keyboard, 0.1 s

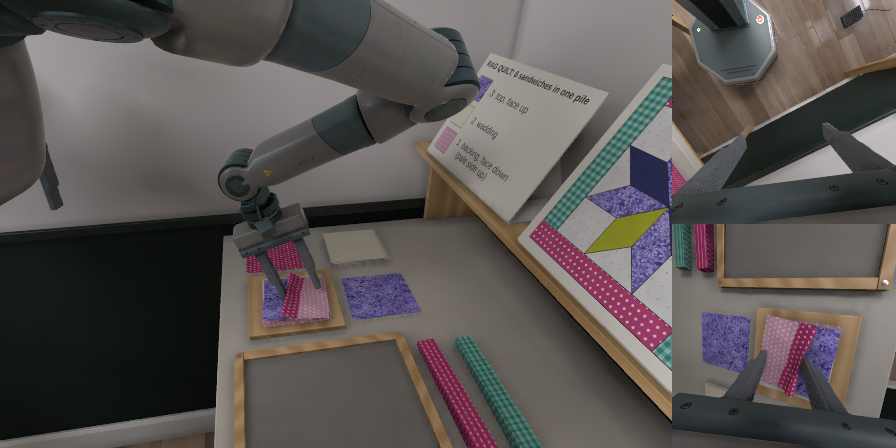R -66 551 688, 33 94 4, -94 33 -12, 57. L -604 405 767, 0 100 0, -99 0 15, 128. Base. Camera 598, 1 51 86, 100 -1 0

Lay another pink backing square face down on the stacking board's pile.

R> a2 f2 s1 j3 z14
